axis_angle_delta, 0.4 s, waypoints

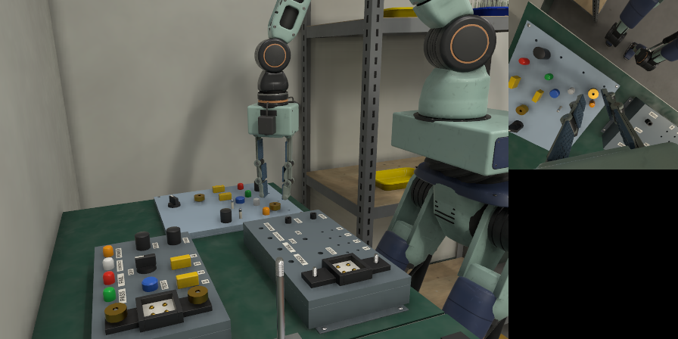R 389 -114 52, 0 0 -100, -76 65 0, 39. Base. Camera 713 704 348, -31 -91 -28, -94 33 -3

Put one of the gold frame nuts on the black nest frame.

position: 0.1 0.2 -2.3
base: 0.0 0.0 0.0
